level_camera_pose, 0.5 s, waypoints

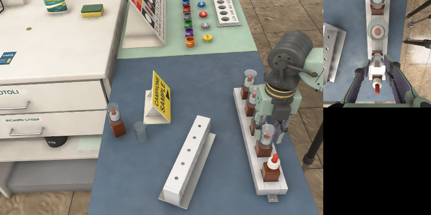R 224 608 486, 0 100 0, 100 0 -1, 35. Base. Camera 715, -6 71 70, 100 8 0
R556652372500600500600500499035 B500500500

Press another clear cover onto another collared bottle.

R556652372500600500600500499050
